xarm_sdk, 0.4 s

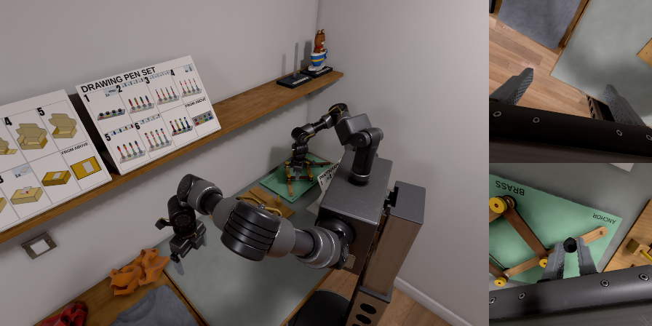R 406 -445 118, -1 0 -100, -23 97 0, 20. L 447 449 430, 0 0 -100, 0 -100 0, 110. Base. Camera 7 826 1201, 42 -69 -59, -87 -49 -4
right.set_servo_cartesian([406.4, -445.0, 118.2, 180.0, -0.4, -166.5])
right.set_gripper_position(153)
left.set_servo_cartesian([446.8, 448.5, 430.2, 180.0, 0.0, 0.0])
left.set_gripper_position(850)
base.move(0.0, 0.0, 0.0)

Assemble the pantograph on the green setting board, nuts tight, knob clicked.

right.set_servo_cartesian([381.7, -519.7, 115.2, 180.0, -0.5, -170.0])
right.set_gripper_position(4)
left.set_servo_cartesian([446.9, 448.4, 430.1, 180.0, 0.0, 0.0])
base.move(-0.1, 0.0, 0.0)
